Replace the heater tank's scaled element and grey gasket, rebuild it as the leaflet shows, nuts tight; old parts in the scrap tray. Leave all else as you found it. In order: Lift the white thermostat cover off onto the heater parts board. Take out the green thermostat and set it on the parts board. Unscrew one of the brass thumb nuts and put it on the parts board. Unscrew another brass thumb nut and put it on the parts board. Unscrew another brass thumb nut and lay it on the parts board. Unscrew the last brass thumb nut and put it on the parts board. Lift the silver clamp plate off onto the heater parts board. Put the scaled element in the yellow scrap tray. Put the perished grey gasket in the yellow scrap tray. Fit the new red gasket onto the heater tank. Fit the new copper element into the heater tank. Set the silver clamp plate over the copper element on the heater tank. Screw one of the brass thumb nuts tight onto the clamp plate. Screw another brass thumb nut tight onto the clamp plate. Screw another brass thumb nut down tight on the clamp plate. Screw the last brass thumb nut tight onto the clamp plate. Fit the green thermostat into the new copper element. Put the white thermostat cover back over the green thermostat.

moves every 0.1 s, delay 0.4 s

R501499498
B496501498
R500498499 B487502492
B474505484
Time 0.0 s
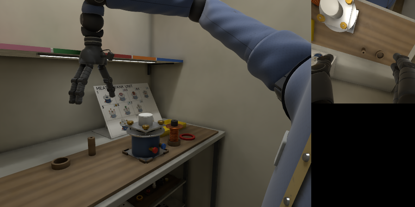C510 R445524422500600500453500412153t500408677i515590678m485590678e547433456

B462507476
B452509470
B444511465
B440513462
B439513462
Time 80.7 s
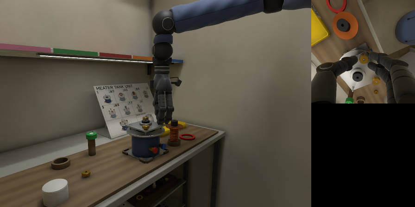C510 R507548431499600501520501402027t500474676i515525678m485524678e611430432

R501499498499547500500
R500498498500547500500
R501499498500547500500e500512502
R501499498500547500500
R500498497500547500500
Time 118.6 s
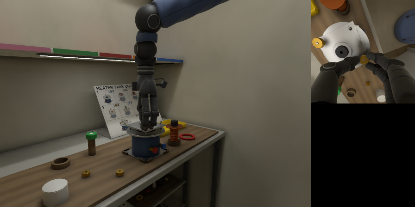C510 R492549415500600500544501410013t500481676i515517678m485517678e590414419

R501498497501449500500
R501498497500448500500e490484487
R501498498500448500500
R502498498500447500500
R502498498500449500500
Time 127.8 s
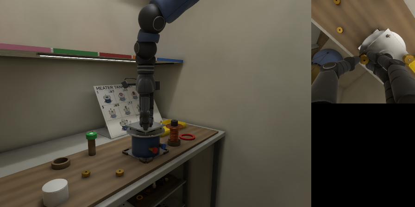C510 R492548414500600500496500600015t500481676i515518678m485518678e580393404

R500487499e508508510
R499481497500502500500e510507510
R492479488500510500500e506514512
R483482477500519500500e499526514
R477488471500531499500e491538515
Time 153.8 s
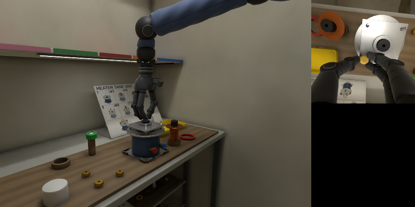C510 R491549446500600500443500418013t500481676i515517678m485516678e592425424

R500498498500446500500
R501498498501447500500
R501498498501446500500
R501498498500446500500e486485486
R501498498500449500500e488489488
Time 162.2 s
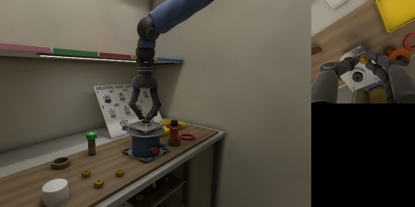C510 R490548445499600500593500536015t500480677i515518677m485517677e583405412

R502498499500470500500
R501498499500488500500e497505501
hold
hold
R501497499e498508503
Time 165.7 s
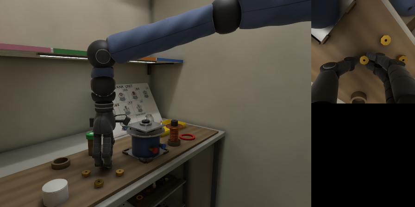C510 R458579401500600501499501400015t500480677i515518678m485517677e559454410

hold
Rt500509497i500493498m500494498
Rt500499500i500499500m500499500
Rt500498500i500501500m500501500
Rt500497500i500503500m500502500
Rt500497500i500504500m500504500
Rt500492500i500508500m500509500
Rt500482500i500516500m500518500
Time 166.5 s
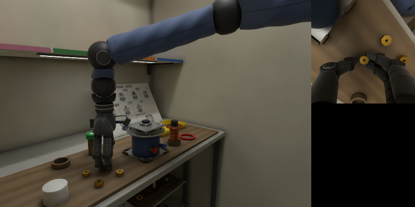C510 R458579401500600501499501400017t500479677i515519678m485518678e559454410

Rt500471499i500522500m500523500
Rt500462497i500529500m500526500
Rt500468498i500536498m500527500
Rt500476500i500543496m500533499
Rt500485502i500537496m500535498
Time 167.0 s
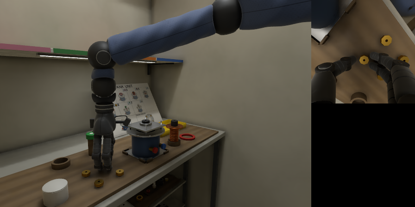C510 R458579401500600501499501400041t500467677i515530678m485531678e559454410

Ri500513499m500530496
Ri500497502m500508499
Ri500491503m500495501
Ri500494502m500491502
hold
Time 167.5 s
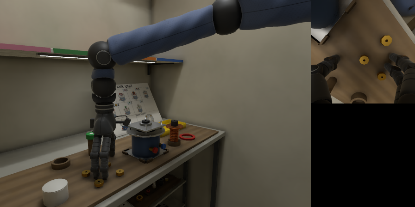C510 R458579401500600500499500400132t500426676i515583675m485576678e559455410

Rm500497501
hold
Rm500499500
R500495499
R500488499
R500482499500502500500
R500478498500504500500
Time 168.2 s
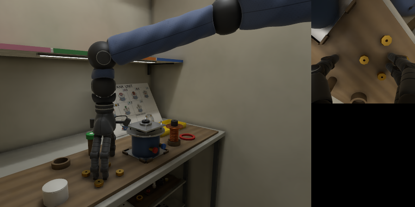C510 R458579401500600500499500400129t500424677i515575678m485575678e559454410

R501475498500506500500
R502473499500508500500e499478497
R502470500500508500500e499473496
R502467501500508499500e502479498
R504468502500509499500e503479498
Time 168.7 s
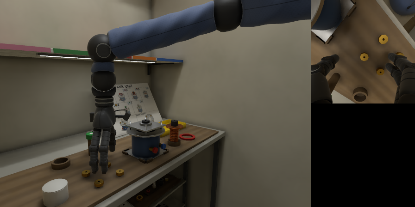C510 R458573401500600501496501400129t500424677i515575678m485574678e560451411

R505469503500509500500e503474497
R507469505500509500500e506476499
R510470507500509499500
R514474511500509499500e512485504
R517478514500509500500e513479503
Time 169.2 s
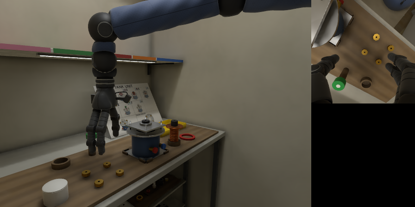C510 R460557402500600501480500402129t500424677i515575678m485574678e563438410

R520484516500509500500e517484506
R522491518500509500500e520495511
R523497519499509500500
R523498520500509499500
R524499519500509499500
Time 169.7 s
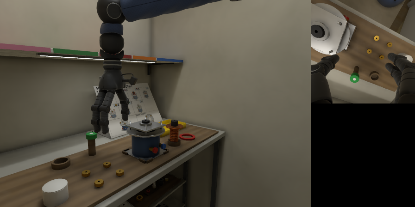C510 R466543407500600501464501407129t500424677i515575678m485574678e570425412

R524499518500509500500
R524499519500509500500e521503511
R523500519500509500500
R521503517500509499500
R518508514500508499500
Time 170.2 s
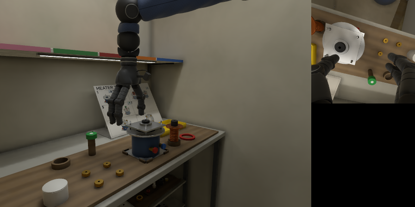C510 R478541418500600500448500415129t500424677i515575678m485574678e583424419

R511514509500505500500
R505521504
R501521500501501500500
R500516498
R500508498e496506500
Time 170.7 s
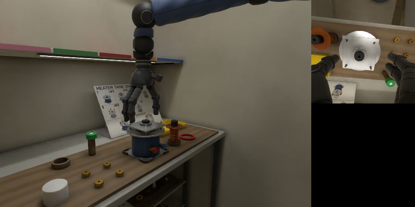C510 R490543428500600500435500424129t500424677i515575678m485574678e594426425

Re496502499
R500499498
hold
hold
R500498499t500504500i500495500m500495500
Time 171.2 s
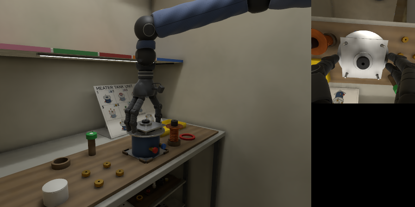C510 R492553430500600500433500426129t500424677i515575678m485574678e594431426

hold
Rt500504500i500495500m500495500
Ri500495500m500494500
Rt500502500i500494500m500494500
Rt500502500i500494500m500494500
Rt500503499i500494500m500499500
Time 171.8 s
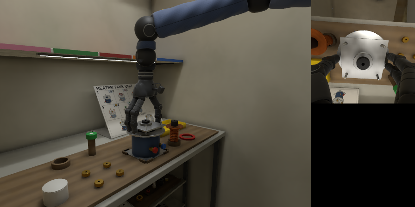C510 R492553430500600501433500426123t500427677i515572678m485571678e594431426

Rt500504499i500500501
Rt500502501i500496501m500496501
Rt500511502i500489501m500488501
Rt500520501i500481500m500481500
Rt500523500i500480500m500480500
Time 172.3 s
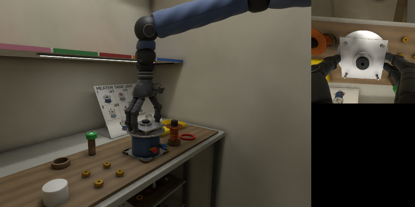C510 R491553430500600501433500426114t500430676i515566678m485566678e594431426

Rt500524500i500479500m500479500
hold
R501495499
R501490499
R500482499
R500474499
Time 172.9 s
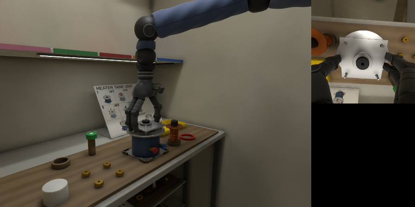C510 R491553430500600501433500426110t500432677i515564678m485564678e594431426

R495472490
R485473477e482489490
R474480465e472492486
R469490459e467499485
R469498457e465504484
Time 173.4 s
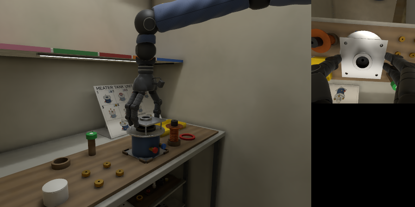C510 R491547430500600501433500426110t500432677i515564678m485564678e595428426

R470498458e466501482
R471497459e465491477
R471496458e465489475
R472502459e466503479
R475516464e469517484
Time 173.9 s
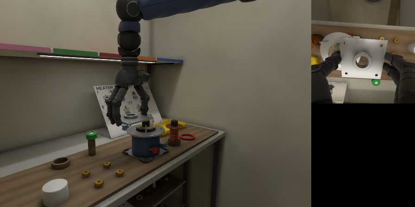C510 R477541410500600501433501426110t500431677i515564678m485564678e582425419

R482530474e474524489
R488540483e479529493
R494544490
R497545493500501501500
R499539497
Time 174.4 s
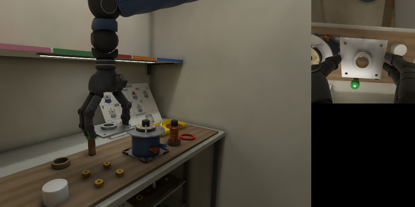C510 R462547391500600501433501426110t500431677i515564678m485564678e565424408

R500533498
R500524498
R500516498
R501508498
R501501499
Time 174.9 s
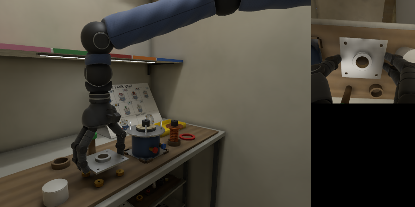C510 R459571387500600500432501427110t500431677i515564678m485564678e557440406

hold
hold
R500500499t500520500i500485500m500485500
Rt500514502i500488502m500489502
Rt500502503i500501503m500501503
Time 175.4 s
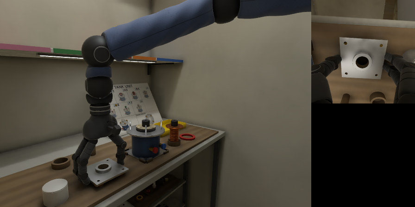C510 R459578387500600501432501426110t500431677i515564678m485564678e555446406

Rt500485502i500518502m500518502
Rt500479500i500523500m500523500
Rt500480498i500518499m500518499
Rt500491498i500511497m500511497
Rt500496498m500505498
Rt500497499i500504499m500504499
R500497498t500502499i500497500m500496500
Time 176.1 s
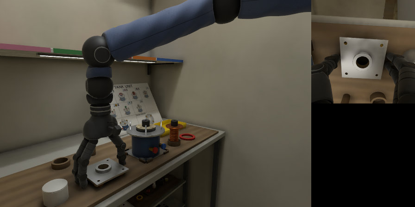C510 R459578387500600501432500427138t500419679i515579681m485579681e555447406

R500489498t500512500i500488500m500488500
R500480499t500512500
R501475499t500511499i500490499m500490499
R501474500t500508500i500490500m500489500
R501472500499500500500t500507500i500489500m500488500
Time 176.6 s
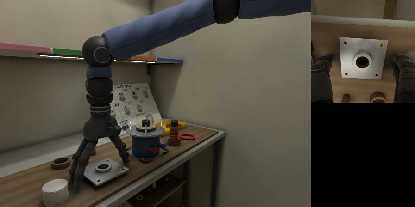C510 R459578387500600501432500427153t500408677i515590678m485590678e556446406

R501470500t500506500i500488500m500488500
R502468501t500506500i500489500m500488500e505483500
R503468501t500507500i500489500m500488500e506482500
R503467503500500500500t500507500i500488500m500488500e507483501
R505469505499500500500t500508500i500488500m500488500e508484502
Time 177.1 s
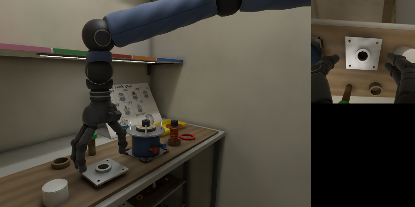C510 R459566387499600500432500426122t500426677i515571678m485570678e558439407

R507470507t500509500i500488499m500488496
R509472510t500509500i500488493m500488491
R511477514t500510500i500488488m500487485
R515483519500500500500t500509500i500488484m500489486
R517491522t500509498i500491488m500496493
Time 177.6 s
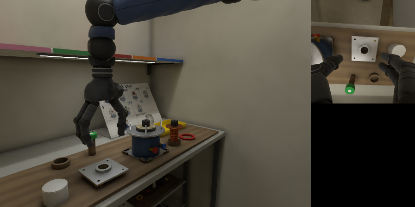C510 R461549389498600499432498426095t500436677i515554678m485552678e563429409

R518496523499500501500t500511490i500497493m500497496
R519499524t500512486i500498498e520500512
R519499524t500512484
R519498523t500509495i500498500m500499499
R519499522500500500500t500504503i500495498m500495498
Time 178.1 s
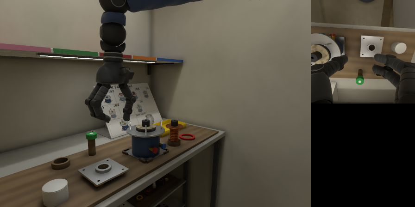C510 R468539398498600499432498427062t500449677i515534662m485534662e573423413

R519498524t500498503i500501500m500500499
R519498524t500500497i500501500m500499500
R518499524500500500500t500504495i500498500m500497500e518500508
R518500523499500501500t500500496i500501500m500502501
R518502522t500502498i500498500m500499500
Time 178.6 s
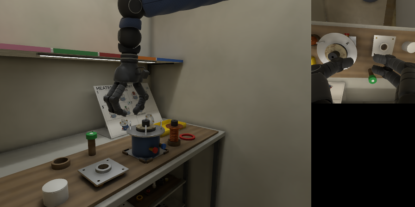C510 R478539412497600498432496426044t500466663i515531660m485532660e585423420

R517507520t500499498i500502500m500503500
R512513515t500500499m500502500
R507519509
R503523503
R501524499e496515502
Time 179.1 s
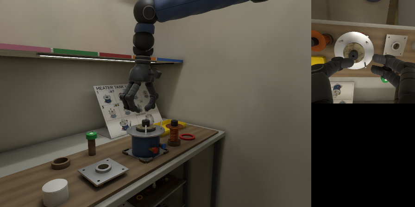C510 R488540425496600496432494426042t500466660i515531660m485531660e596423425

R500518498e496511501
R500512498
R501505499
R501501499
hold
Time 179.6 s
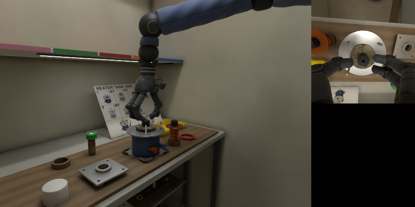C510 R492551430496600496432495426044t500466659i515532660m485532660e598429427

hold
Rt500506500i500495500m500495500
hold
hold
Rt500503500i500495500m500495500
Rt500502500i500496500m500496500
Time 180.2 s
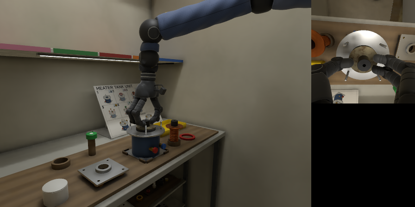C510 R492554430496600496432495426044t500466659i515532660m485532660e598431428

Rt500502500i500496500m500496500
Rt500503500i500496501m500496501
Rt500503500i500496501m500496501
Rt500503500i500495500m500495500
Rt500499500i500495500m500499500
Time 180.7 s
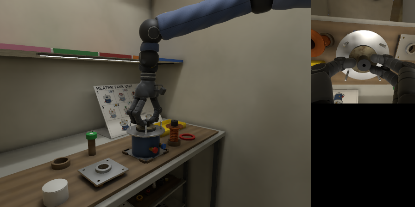C510 R492554430496600496432495426030t500473659i515525660m485526660e598431428

Rt500501499i500498499m500498499
Rt500507496i500494497m500494497
Rt500513494i500491495m500490495
Rt500510495i500493496m500492496
Rt500510496i500492497m500491497
hold
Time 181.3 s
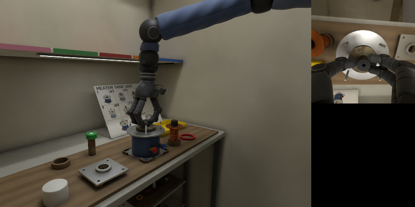C510 R492554430496600496432495426024t500474659i515520661m485522661e597431428

R500494499
R500486498i500491496m500491496
R500475498t500510495m500490495
R500465498t500511494i500490495m500489495
R500456498t500513493i500489494m500488494e502479495
R500450498i500488494m500487494e502476494
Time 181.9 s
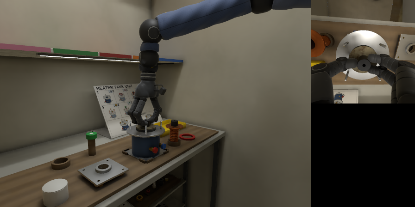C510 R492554430496600496432495426021t500477658i515520660m485521661e598431428

R501449501e502476493
R502448506e503476493
R506457519e504482495
R510473535e505491498
R514489547e504500501
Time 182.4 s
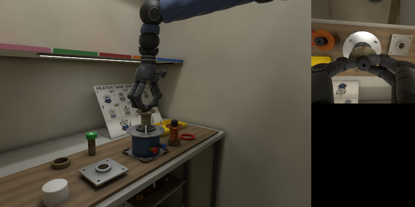C510 R492536430496600497432495426021t500477658i515520660m485520661e601421426

R514495550e502504502
R515497550e500505502
R515497549e497506501
R516497549e494506500
R516497550e491509500
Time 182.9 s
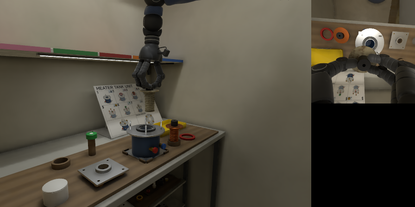C510 R496519444496600496433494426021t500477658i515520660m485520661e605413425

R514506546e488514501
R511522539e486521502
R508537528501500500500e487528504
R505545517e490532506
R503548507e493534507
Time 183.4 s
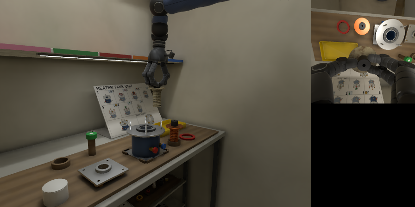C510 R505519472496600495433494426021t500477658i515520660m485520661e605415425

R502548501e493533506
R501544499e493530504
R499535498e494527503
R500527498e494523502
R500518498e495517501
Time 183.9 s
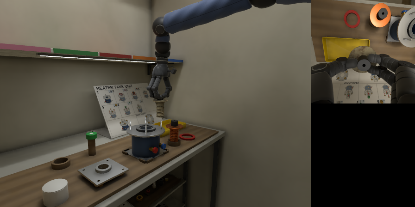C510 R509539487496600495432494426021t500477658i515520660m485520661e601428428

R500509498e495512500
Re494508499
hold
hold
hold
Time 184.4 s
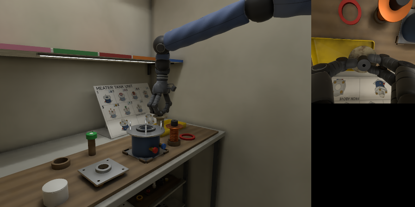C510 R509558488496600496432494426021t500477658i515520660m485520661e599439430

R501498498t500507497i500494497m500493497
Rt500500501i500499500m500499500
Rt500498500i500501500m500501500
R500498498t500497500i500503500m500503500
Ri500503500m500503500
Ri500503500
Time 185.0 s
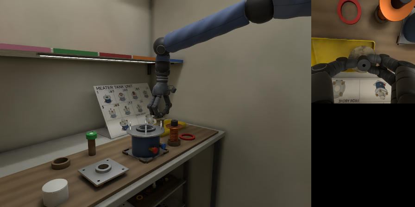C510 R509559487496600496432494426021t500477659i515520660m485520661e600439430

Rt500499499
hold
hold
Rt500501500i500501499m500501499
R500495498
R500491498
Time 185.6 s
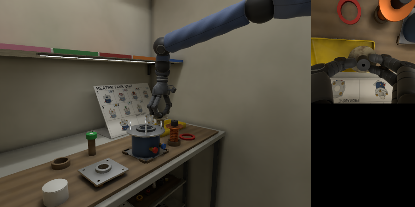C510 R509559487496600496432494426029t500473658i515524661m485524661e600439430

R500486499t500501500
R501482498
R500475492t500501500
R497467481e502482497
R493470467e504481497
R490483453e505490499
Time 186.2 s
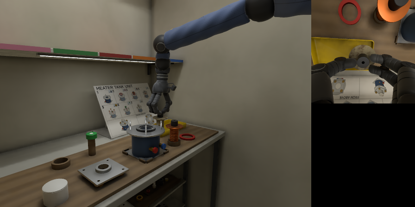C510 R509555487496600496432494426029t500474658i515524660m485525660e600438430

R489496446e503497500
R488499444
R488499443
R489499444
R489503446e493501498
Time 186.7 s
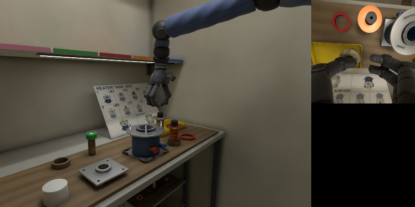C510 R505544471496600497432495426028t500474658i515524660m485525660e605428430

R490510451e490505498
R492517465
R496524482
R499523496
R501518499
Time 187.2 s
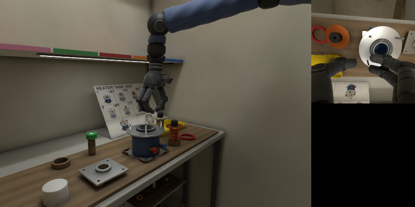C510 R499545442496600497432495426028t500474658i515524660m485525660e606427429

R501511499
R500505498
hold
hold
R500499499
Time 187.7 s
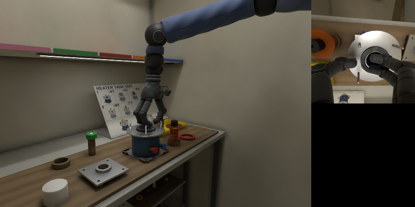C510 R497557436496600496432495426028t500474658i515524660m485525660e603433430

hold
hold
hold
Rt500504500i500496500m500496500
Rt500505500i500495500m500495500
Rm500495500
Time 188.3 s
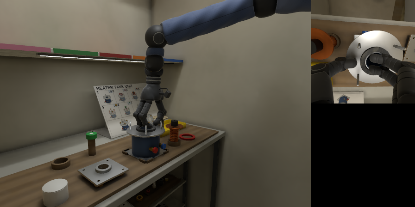C510 R497558436496600496432494426028t500474658i515524660m485525660e602434430

Rt500503500i500495500m500495500
Rt500502500i500495500m500495500
Rt500503500i500500501m500495500
Rt500503500i500501500m500500499
Rt500504500m500501500
Rt500504500
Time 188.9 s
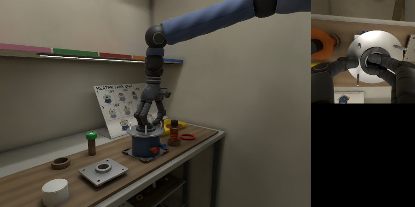C510 R497558436496600496432494426018t500479659i515520660m485519660e602434430

Rt500501499i500497499m500497499
Rt500505495i500492496m500491496
Rt500511493i500487494m500487494
Rt500510494i500489495
Rm500489495
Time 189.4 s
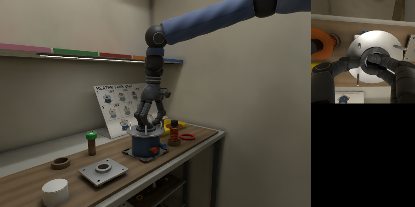C510 R497558436496600496432494426014t500483659i515519660m485519660e602434430

hold
Rt500512493i500488494m500488494
Rt500514491i500487493m500486492
Rt500515490i500485492m500485492
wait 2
R500498498
R500496498
R500490498t500514491i500486493m500486492
R500482498t500511494i500489495m500488494
R500471498t500510494m500489494e500486497
R501464500e501481496
